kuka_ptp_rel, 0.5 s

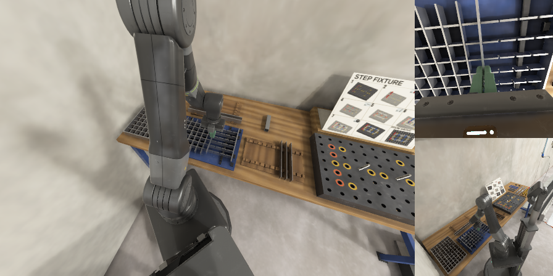R joints 45 32 112 0 36 4, 265 -301 54, 0 0 -100, -76 -65 0, 2. Torso joints 480. Base. Head -32 54. Camera -107 -40 659, 50 -30 -81, -52 -85 0

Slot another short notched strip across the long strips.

PTP_REL {A1 -0.10, A2 1.64, A3 0.47, A4 0.00, A5 -2.13, A6 0.10}
GRIP(0.0)
